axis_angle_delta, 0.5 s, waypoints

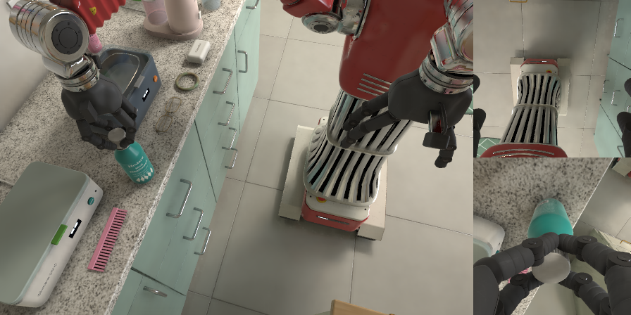R 530 -588 163, 6 5 -100, -45 89 1, 0, tips 21 0 142, 18 10 145, -18 9 145, -18 -12 145. L 462 -88 229, 0 0 -100, 0 -100 0, 126, tips 18 74 147, 18 -74 147, -18 -74 147, -18 74 147. Camera 788 -248 661, -47 -17 -87, -27 96 -4

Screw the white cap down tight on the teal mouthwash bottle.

right position: -0.1 -0.2 -1.0; rotation: 0.01 0.03 -1.00 17.7; thumb: -0.3 2.1 -1.5; index: 0.0 -3.9 -2.7; middle: 0.0 -3.7 -2.7; ring: 0.0 4.0 -2.8
left position: 0.1 -0.1 -0.1; rotation: 0.78 0.63 0.00 0.1
